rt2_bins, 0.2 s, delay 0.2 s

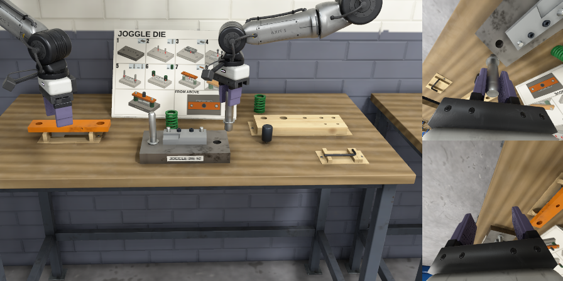R 54 -303 174, -1 -1 -100, -96 -26 1, 70. L 45 152 163, 0 0 -100, -93 -36 0, 24. Base. Camera 1181 -300 636, -85 30 -44, 32 95 2

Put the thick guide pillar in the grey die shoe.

0 128 128 128 128 128 128 65 128 127 120 128 128 128 254 128 128 128
